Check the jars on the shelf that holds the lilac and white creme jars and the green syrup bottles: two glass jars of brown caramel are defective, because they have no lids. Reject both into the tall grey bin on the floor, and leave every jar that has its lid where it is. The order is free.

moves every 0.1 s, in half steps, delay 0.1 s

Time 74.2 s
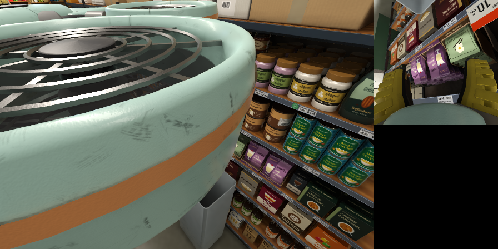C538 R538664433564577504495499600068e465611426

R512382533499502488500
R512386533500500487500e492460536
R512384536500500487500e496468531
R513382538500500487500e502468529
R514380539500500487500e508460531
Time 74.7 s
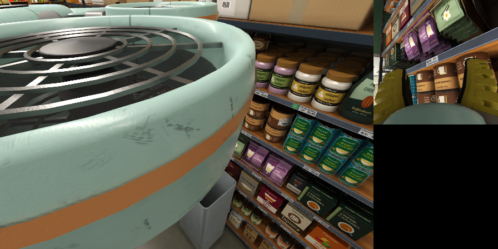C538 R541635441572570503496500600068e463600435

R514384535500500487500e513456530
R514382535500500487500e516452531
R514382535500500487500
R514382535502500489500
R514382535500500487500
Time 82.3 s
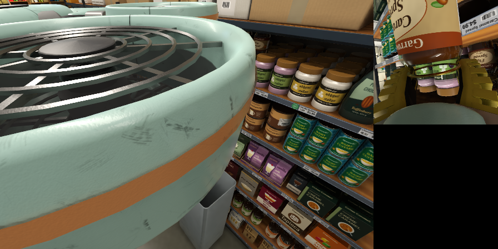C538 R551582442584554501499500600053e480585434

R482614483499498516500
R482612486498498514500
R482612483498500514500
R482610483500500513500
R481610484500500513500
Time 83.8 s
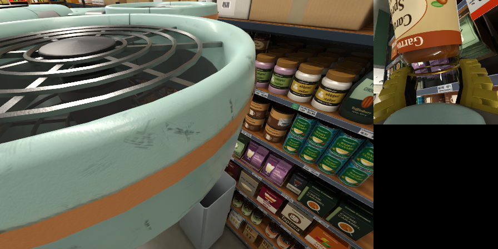C538 R537668430562578502497500600054e467619417

R488582487500500510500
R490562490500500510500
R495540494
R500514500
hold
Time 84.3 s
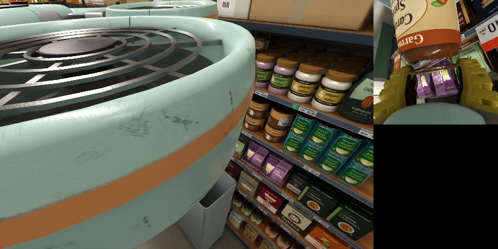C538 R535686427558581502496500600054e472620415

R500498500
hold
R500498500500498503500
hold
hold
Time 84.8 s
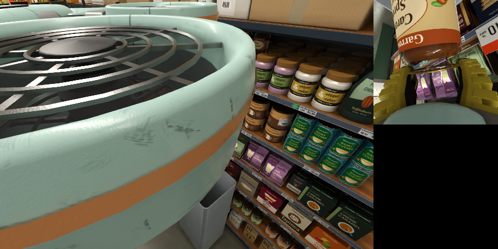C538 R535686427557582503496500600054e472620415

R500502500
R500510500e498512501
R501520502e497524500
R504522505e497532502
R508522507e498536507
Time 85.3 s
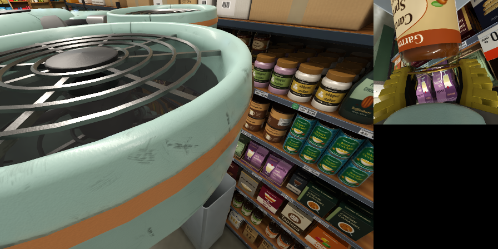C538 R535689426558582502496500600054e473624414

R498542501e498542507
R500550500e500546507
R503554500e505544506
R500552500e504546505
R502542503e498548504
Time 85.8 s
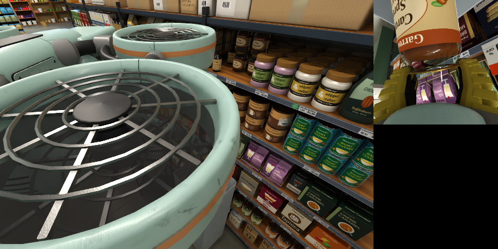C538 R535702426558582502496500600054e474635415

R500544500e496548501
R500544500e497550502
R501544502e498548501
R501544502e497548502
R503544500e498548501
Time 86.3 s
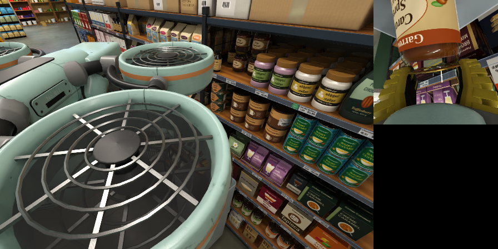C538 R535714426557582502496500600054e473647415

R501546502e498548501
R500546503e498548501
R500544503e497548502
R500544500e498548501
R500542500e496548501
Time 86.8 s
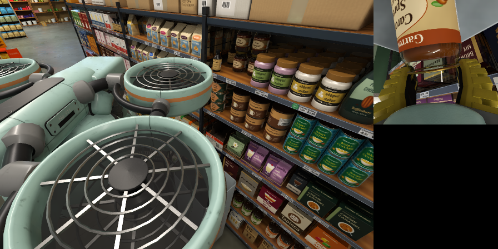C538 R535726426557582502496500600054e473659415

R500544500e498548501
R501546502e500546503
R501544502e498548504
R501542502e497548502
R500544500e496548501
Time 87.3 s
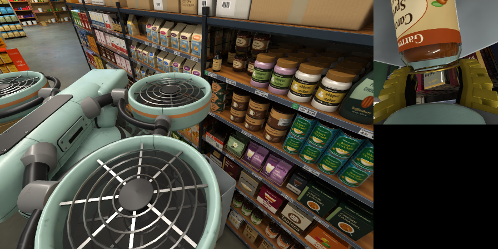C538 R535738426557582502496500600054e473671415

R503546500e500548503
R501544502e497548502
R501546502e497548502
R500544503e497550502
R501546502e497550502
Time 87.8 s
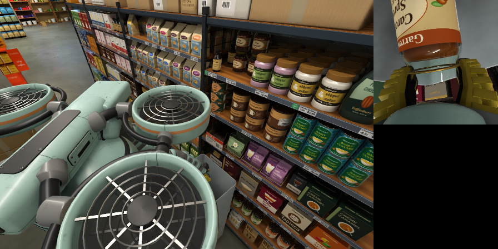C538 R535750426557582502496500600054e474683415

R500546500e497550502
R501546502e498548501
R501542502e497548502
R501538502e494548502
R500532500e488548501
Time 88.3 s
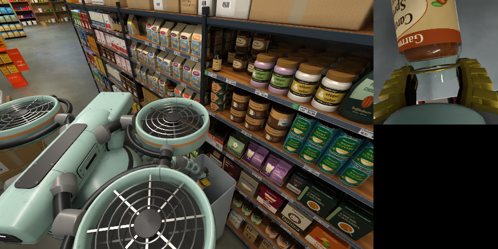C538 R535762426557582502496500600054e473695415

R501524502e491538502
R498516501e496522505
R500508500e499508506
Re502500509
hold
